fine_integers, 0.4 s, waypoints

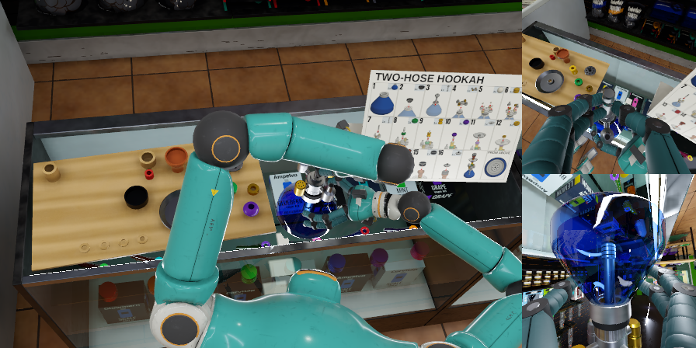R 408 32 87, 9 91 -42, -100 8 -2, 90, tips 0 -52 147, 12 61 148, -12 48 147. L 405 39 268, 47 45 -76, 70 -72 1, 5, tips 0 11 145, 12 -12 146, -12 -10 146. Base. Camera -257 95 1190, 54 6 -84, 22 -97 7
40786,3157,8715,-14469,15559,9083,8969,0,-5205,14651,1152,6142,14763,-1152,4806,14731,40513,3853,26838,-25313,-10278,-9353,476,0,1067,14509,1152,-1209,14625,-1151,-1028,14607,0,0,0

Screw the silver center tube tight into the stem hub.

40730,3278,7811,-14587,15667,9084,7463,0,-3465,14642,1152,4749,14969,-1151,3480,14665,40436,4035,26831,-28949,-2246,-10672,0,0,-906,13414,1151,414,13914,-1152,470,13924,-13,1,1
